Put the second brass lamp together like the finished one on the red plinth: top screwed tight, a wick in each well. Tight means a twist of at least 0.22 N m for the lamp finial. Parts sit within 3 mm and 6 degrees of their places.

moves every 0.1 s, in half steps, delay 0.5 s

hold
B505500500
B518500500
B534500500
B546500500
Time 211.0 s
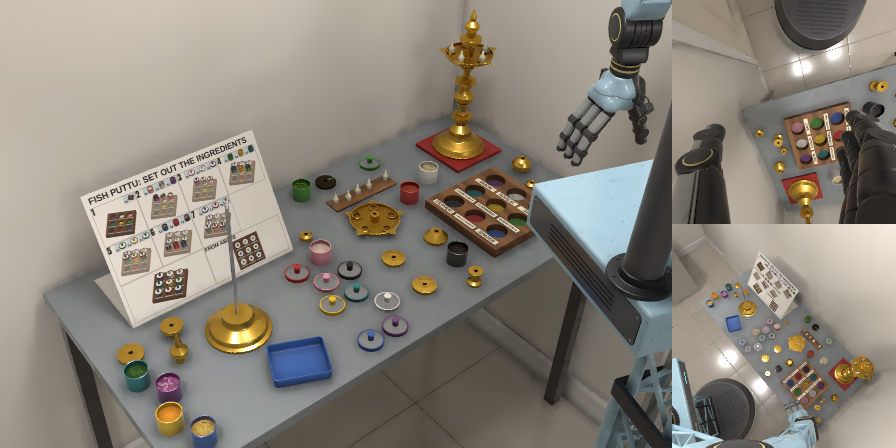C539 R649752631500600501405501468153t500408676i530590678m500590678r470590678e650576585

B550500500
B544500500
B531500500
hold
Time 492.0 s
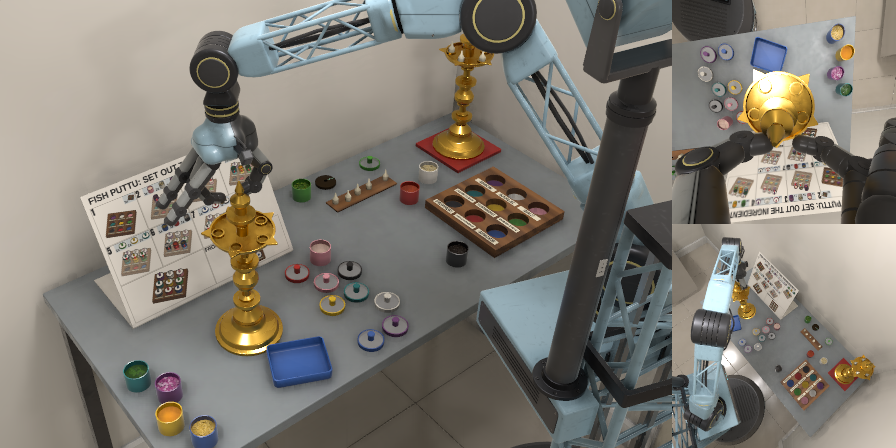C539 R450734556501600498411499454022t500476658i530624657m500520660r470623659e562639551

hold
Rt500499500
R502500500t500503500
Rt500506499
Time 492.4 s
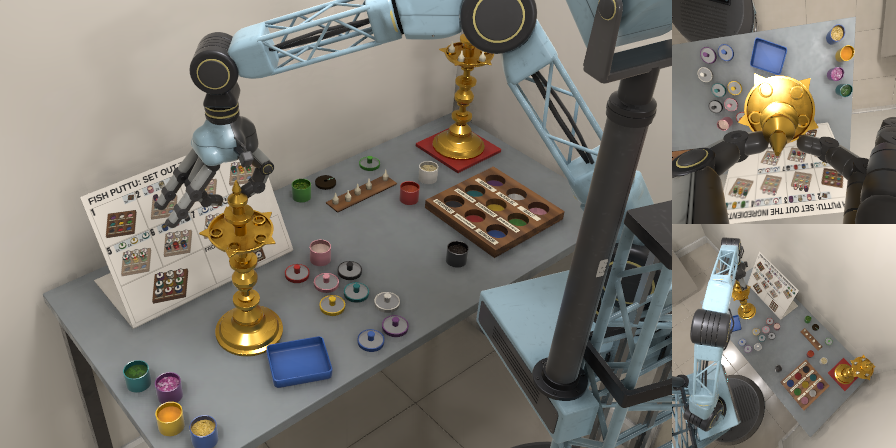C539 R450734556501600498411499454043t500463660i530623658m500529660r470624657e562639551

Rt500507499
Rt500506499
R504498499t500506499
R510500497502500500500t500506499
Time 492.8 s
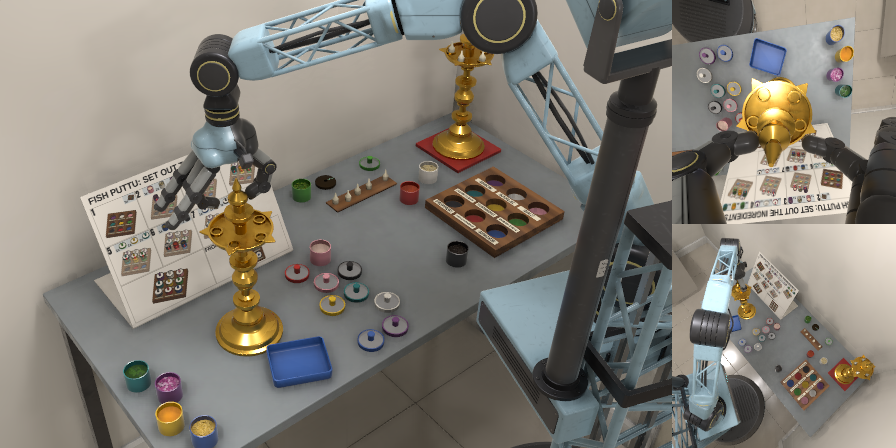C539 R450735555500600498411499454051t500459659i530623659m500532660r470624657e562639550

R514500498504500501500t500506499
R515498496504500501500t500501500i500502498m500498499
Rt500498501m500495500
R504500501t500496501m500492500
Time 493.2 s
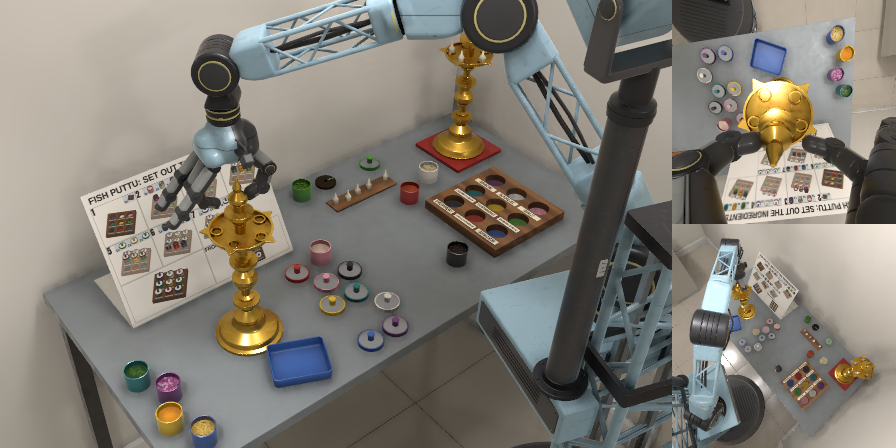C539 R450735555500600498411499454047t500462659i530623659m500532660r470624657e562639550

Rm500490500
Rt500506498i500502498m500497498r500499501
Rt500512496i500499501m500492495r500494505
R502500500t500516494i500495504m500485491r500493506
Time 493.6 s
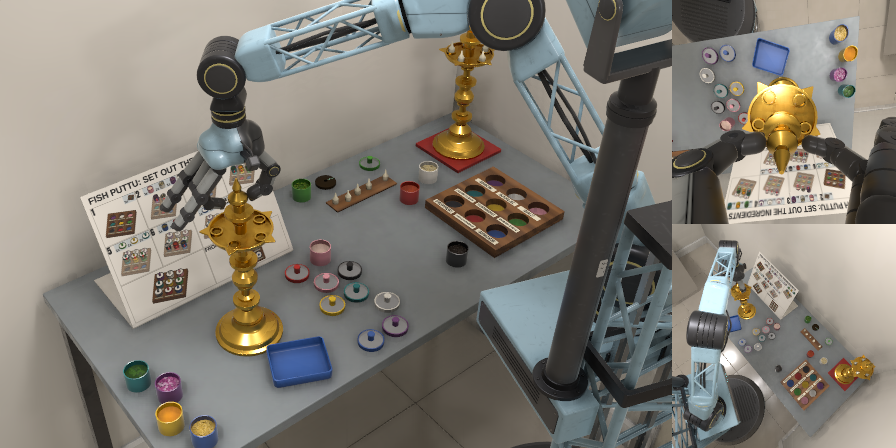C539 R453734554500600500411500454041t500465658i530622659m500529660r470624657e564637549

Rt500514495i500492506m500482491r500492506
Rt500513495i500491507m500481491r500492506
Rt500513495i500492506r500492506
R500498500500502500500i500492505r500492505
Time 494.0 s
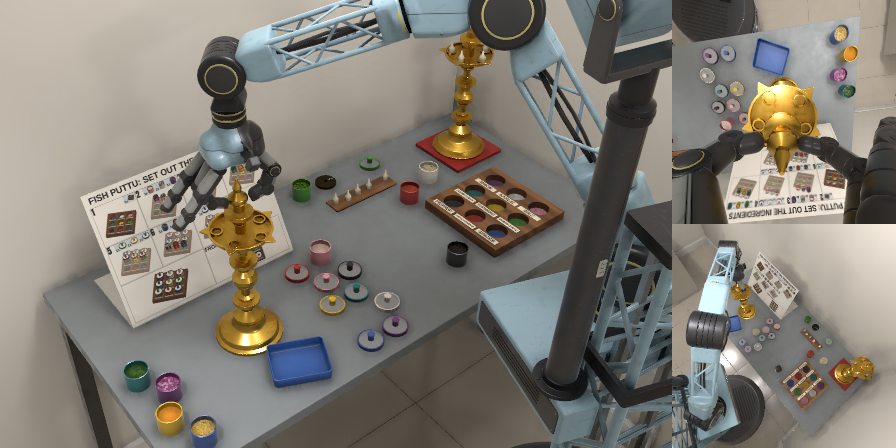C539 R453735554500600500411500454035t500468657i530621660m500526660r470623658e564637549

R500498500500518500500i500495503r500492505
R500498500500540500500i500496502r500492505
R500498500502556500500i500494503r500492505
R500498498502560500500i500494503m500481491r500492505
